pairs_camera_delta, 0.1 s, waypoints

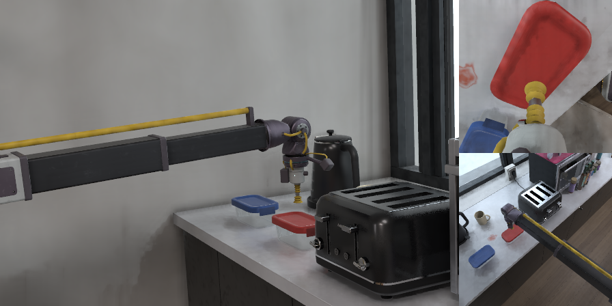R 181 130 1922, 6 99 15, -36 17 -92, 40. Camera 556, -6 -99 -16

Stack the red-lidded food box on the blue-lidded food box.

position x=+0 y=+14 z=+5 rotation rx=+0.1 ry=+0.0 rz=+0.0
